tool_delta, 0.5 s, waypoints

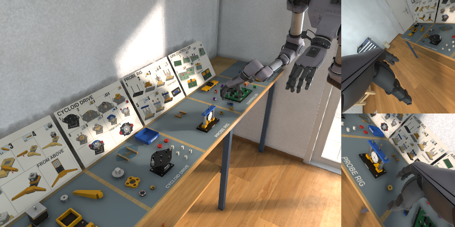R 333 789 1443, -1 100 -2, -98 -1 22, 77, tips 15 3 125, 25 93 126, 5 97 125, -11 40 66, -27 37 59. L 464 458 940, 0 100 0, 78 0 63, 96, tips 15 12 123, 26 -105 124, 5 -106 125, -16 -106 122, -40 -102 103. Base. Camera 911, -2 52 85, 100 3 0

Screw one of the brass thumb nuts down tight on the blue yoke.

R490551572500498530466t500517500i499485499m500479500r500500500l500500500 L500500500 B500500500
